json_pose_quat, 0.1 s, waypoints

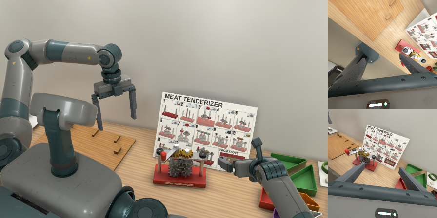R 540 -328 285, 65 53 -54, 63 -78 0, 128. L 468 134 320, -6 -12 -99, 88 -47 0, 128. Base. Camera -460 -565 1169, 73 39 -57, 49 -87 2
{"right": {"position": [0.540, -0.328, 0.285], "rotation": [0.159, -0.828, -0.292, -0.451], "gripper": 0.128}, "left": {"position": [0.468, 0.134, 0.320], "rotation": [0.036, 0.855, 0.515, -0.059], "gripper": 0.128}, "base": [0.000, 0.000, 0.000]}

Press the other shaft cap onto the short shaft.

{"done": true}
